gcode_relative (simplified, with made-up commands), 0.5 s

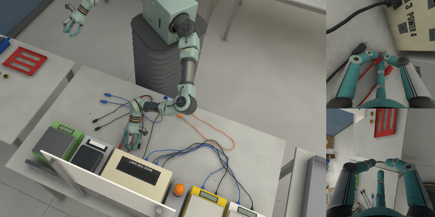R 502 -334 224, 74 0 -67, -67 0 -74, 27, tips 0 -21 146, 19 11 147, -18 11 147. L 529 424 17, 51 49 -71, 51 49 71, 11, tips 0 9 147, 13 -7 146, -15 -7 146. Base. Camera 745 966 1369, -32 -41 -85, -83 55 5

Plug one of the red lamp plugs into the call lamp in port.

T2 G91 G1 X-0.9 Y-1.4 Z15.0 A0.0 B0.0 C0.0 S0.0
T2 M100 (thumb) 0.0 -5.3 -4.4
T2 M100 (index) -12.5 7.0 -5.5
T2 M100 (middle) 11.2 6.5 -5.3
